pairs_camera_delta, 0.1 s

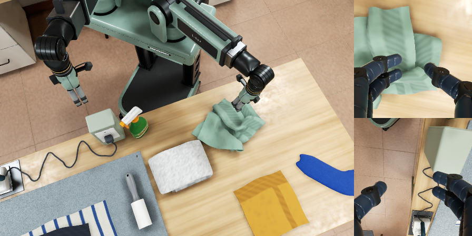R -346 -88 925, -6 38 92, 51 81 -30, 64, tips 0 -46 146, 12 35 147, -12 35 147. L 274 -59 1102, -1 32 95, 86 -48 17, 30, tips 0 24 146, 12 -23 147, -12 -22 147. Camera 2008, -2 -34 -94

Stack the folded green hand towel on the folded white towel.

R: position x=+64 y=+20 z=-11 rotation rx=+0.4 ry=+5.6 rz=+9.1 grip=-17 thumb thumb_x=+0 thumb_y=+10 thumb_z=+0 index index_x=+0 index_y=-9 index_z=+0 middle middle_x=+0 middle_y=-9 middle_z=+0 | L: position x=+12 y=-16 z=+28 rotation rx=+1.5 ry=+1.0 rz=+5.4 grip=+1 thumb thumb_x=+0 thumb_y=+1 thumb_z=+0 index index_x=+0 index_y=+0 index_z=+0 middle middle_x=+0 middle_y=+0 middle_z=+0
